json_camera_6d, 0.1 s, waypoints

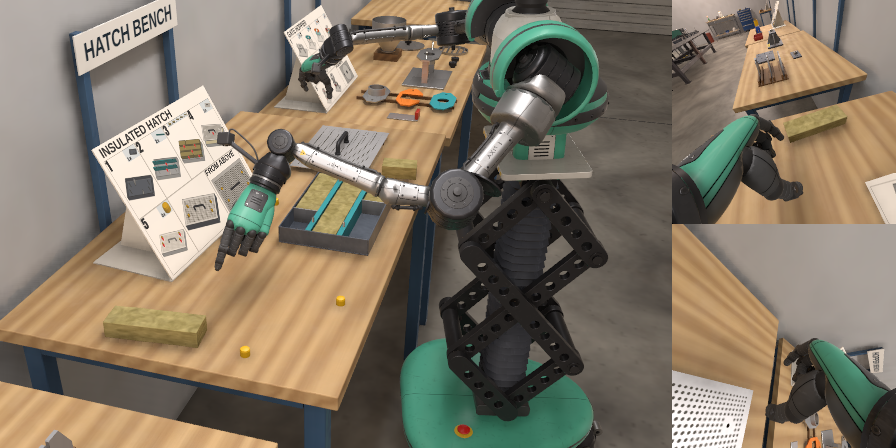R -54 -381 2137, 14 65 75, -83 -33 44, 44, tips 15 6 125, 15 87 125, 6 44 74, -10 40 66, -22 39 59. L -205 51 1383, -41 77 48, 12 -48 87, 48, tips 14 -4 125, 15 -90 126, 6 -44 74, -10 -40 66, -21 -39 60. Base. Camera 831, 1 -88 -48
{"right": {"position": [-0.054, -0.381, 2.137], "rotation": [-0.536, 0.687, -0.490, -0.833, -0.334, 0.442], "gripper": 0.044, "thumb": [0.015, 0.006, 0.125], "index": [0.015, 0.087, 0.125], "middle": [0.006, 0.044, 0.074], "ring": [-0.010, 0.040, 0.066], "little": [-0.022, 0.039, 0.059]}, "left": {"position": [-0.205, 0.051, 1.383], "rotation": [-0.903, -0.418, -0.103, 0.123, -0.479, 0.869], "gripper": 0.048, "thumb": [0.014, -0.004, 0.125], "index": [0.015, -0.090, 0.126], "middle": [0.006, -0.044, 0.074], "ring": [-0.010, -0.040, 0.066], "little": [-0.021, -0.039, 0.060]}, "base": [0.000, 0.000, 0.000]}

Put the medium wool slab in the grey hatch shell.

{"right": {"position": [-0.054, -0.381, 2.137], "rotation": [-0.531, 0.686, -0.498, -0.836, -0.328, 0.440], "gripper": 0.045, "thumb": [0.015, 0.006, 0.125], "index": [0.015, 0.088, 0.125], "middle": [0.006, 0.044, 0.073], "ring": [-0.010, 0.040, 0.066], "little": [-0.021, 0.040, 0.059]}, "left": {"position": [-0.220, 0.068, 1.352], "rotation": [-0.906, -0.360, -0.223, -0.025, -0.480, 0.877], "gripper": 0.047, "thumb": [0.015, -0.004, 0.125], "index": [0.015, -0.090, 0.126], "middle": [0.006, -0.043, 0.073], "ring": [-0.010, -0.040, 0.066], "little": [-0.021, -0.039, 0.060]}, "base": [0.000, 0.000, 0.000]}
